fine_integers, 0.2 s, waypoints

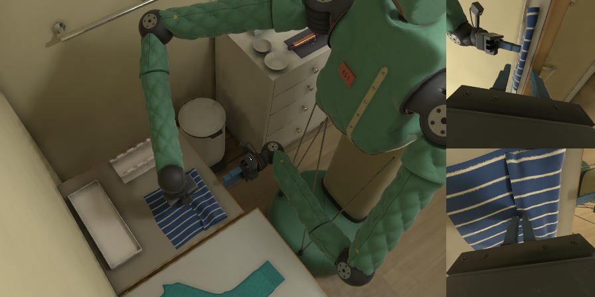R 650 -155 826, -20 0 -98, -98 -1 20, 10. L 493 -147 818, 100 1 -4, -4 0 -100, 41. Base. Camera 908 455 2224, -29 -44 -85, -84 55 0
64995,-15454,82600,21256,-21054,-2089,1000,49333,-14665,81794,-12408,12336,-11795,4083,0,0,0

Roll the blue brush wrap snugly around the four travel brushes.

65049,-16039,82545,21385,-21172,-1949,1000,49223,-14677,81670,-12443,12417,-11725,4083,-3,-1,0
